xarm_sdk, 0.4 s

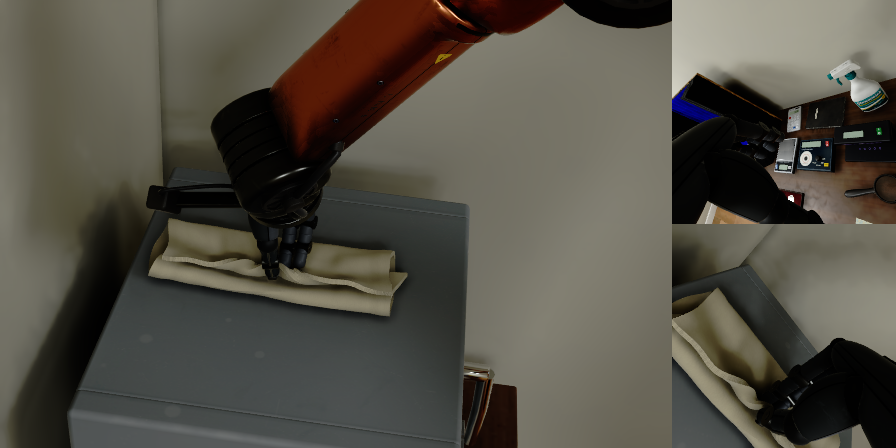R 280 -649 331, -2 -1 -100, -71 -70 2, 1, tips 12 24 104, 17 38 104, 3 39 105, -10 39 102. L 497 -14 496, 0 0 -100, -100 0 0, 81, tips 13 10 103, 18 -89 104, 3 -89 105, -11 -90 102. Camera 723 -61 935, -52 -60 -61, -79 61 7
right.set_servo_cartesian([280.3, -648.6, 331.4, 178.8, 0.6, -45.5])
right.set_gripper_position(14)
right.move_thumb(11.7, 24.4, 104.5)
right.move_index(17.2, 38.0, 104.0)
right.move_middle(2.9, 38.6, 105.5)
right.move_ring(-10.5, 39.1, 102.2)
left.set_servo_cartesian([496.8, -13.8, 496.1, 180.0, 0.0, -90.0])
left.set_gripper_position(850)
left.move_thumb(12.6, 10.3, 103.3)
left.move_index(17.8, -89.0, 104.3)
left.move_middle(3.4, -89.5, 105.3)
left.move_ring(-10.6, -90.1, 102.1)

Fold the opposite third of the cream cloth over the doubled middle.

right.set_servo_cartesian([287.3, -641.9, 332.7, 178.8, 0.6, -45.5])
right.set_gripper_position(324)
right.move_thumb(12.9, 17.4, 104.5)
right.move_index(17.5, 62.4, 105.2)
right.move_middle(3.8, 60.6, 105.3)
right.move_ring(-11.0, 60.2, 102.7)
left.set_servo_cartesian([496.8, -13.9, 496.0, 180.0, 0.0, -90.0])
